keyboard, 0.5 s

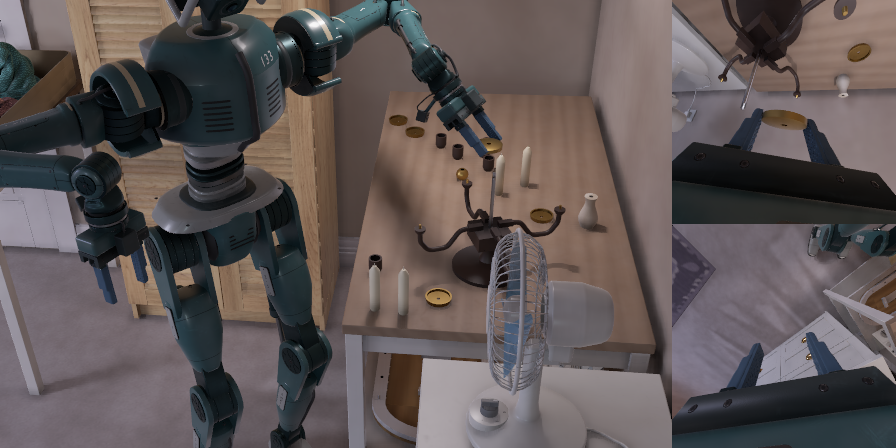R -384 858 1155, 7 100 -6, 58 1 81, 60. L 297 855 1621, 59 70 -40, 57 0 82, 58. Base. Camera 1940, -2 54 84, 100 3 0

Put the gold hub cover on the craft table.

L> a4 f36 w86 q5 x4
